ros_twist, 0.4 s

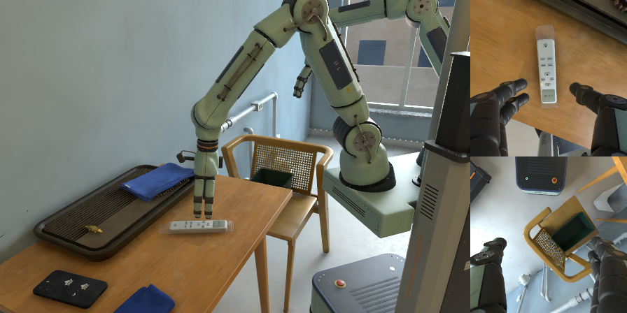R 522 100 1026, 0 0 -100, 0 100 0, 152, tips 0 -92 177, 15 90 178, -15 90 178. L 95 709 842, 3 11 -99, 95 -30 0, 78, tips 0 51 176, 15 -49 178, -15 -49 178. Camera -782 873 1384, 87 -26 -41, -30 -95 -4

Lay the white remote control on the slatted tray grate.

right_twist: {linear: {x: 0.000, y: 0.000, z: 0.000}, angular: {x: 0.00, y: 0.00, z: 0.00}}
right_gripper: {position: 0.152}
right_thumb: {thumb_x: 0.000, thumb_y: 0.000, thumb_z: 0.000}
right_index: {index_x: 0.000, index_y: 0.000, index_z: 0.000}
right_middle: {middle_x: 0.000, middle_y: 0.000, middle_z: 0.000}
left_twist: {linear: {x: -0.003, y: 0.001, z: -0.047}, angular: {x: 0.01, y: 0.00, z: -0.01}}
left_gripper: {position: 0.069}
left_thumb: {thumb_x: 0.000, thumb_y: -0.013, thumb_z: 0.000}
left_index: {index_x: 0.000, index_y: 0.014, index_z: 0.000}
left_middle: {middle_x: 0.000, middle_y: 0.014, middle_z: 0.000}
